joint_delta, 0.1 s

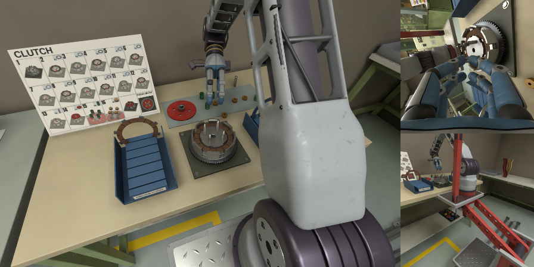R joints 9 44 87 8 105 8, 710 -33 1008, -79 27 -55, 52 -18 -83, 2, tips 19 -9 145, 18 9 146, -18 9 145, -18 -9 146. Torso joints 405. Base. Head -19 49. Camera 287 165 1373, 62 -21 -76, -32 -95 0

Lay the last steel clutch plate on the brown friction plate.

R495431535457446479505t500498501i500502500m500502500r500498501 B500500500
